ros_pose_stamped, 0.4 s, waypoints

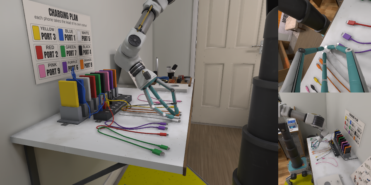R 289 -98 34, -67 4 -74, 74 -4 -67, 17, tips 0 -9 200, 16 9 199, -16 9 200. Base. Camera 214 562 286, 30 -92 -25, -95 -30 -2
pose: {position: {x: 0.2891, y: -0.0984, z: 0.0338}, orientation: {x: -0.677, y: -0.642, z: 0.247, w: 0.263}}
gripper: {position: 0.0171}
thumb: {thumb_x: 0.0000, thumb_y: -0.0089, thumb_z: 0.1995}
index: {index_x: 0.0155, index_y: 0.0089, index_z: 0.1993}
middle: {middle_x: -0.0157, middle_y: 0.0088, middle_z: 0.1995}
base: {forward: 0.0000, left: 0.0000, turn_left: 0.000}

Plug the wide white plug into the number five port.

pose: {position: {x: 0.2898, y: -0.0964, z: 0.0194}, orientation: {x: -0.704, y: -0.612, z: 0.236, w: 0.273}}
gripper: {position: 0.0177}
thumb: {thumb_x: 0.0000, thumb_y: -0.0097, thumb_z: 0.1994}
index: {index_x: 0.0154, index_y: 0.0084, index_z: 0.1989}
middle: {middle_x: -0.0159, middle_y: 0.0093, middle_z: 0.1994}
base: {forward: -0.0001, left: 0.0000, turn_left: 0.000}
